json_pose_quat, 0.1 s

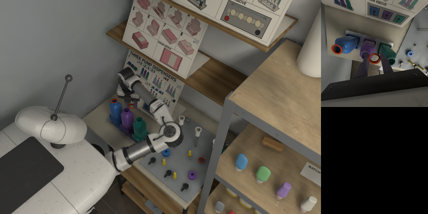R 634 179 219, 3 0 -100, 47 -88 2, 33. Base. Camera 5 -603 1423, 46 43 -78, 67 -74 -1
{"arm": {"position": [0.634, 0.179, 0.219], "rotation": [0.006, 0.970, 0.244, 0.015], "gripper": 0.033}, "base": [0.000, 0.000, 0.000]}

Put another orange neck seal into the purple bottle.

{"arm": {"position": [0.618, 0.202, 0.209], "rotation": [0.004, 0.966, 0.258, 0.003], "gripper": 0.023}}
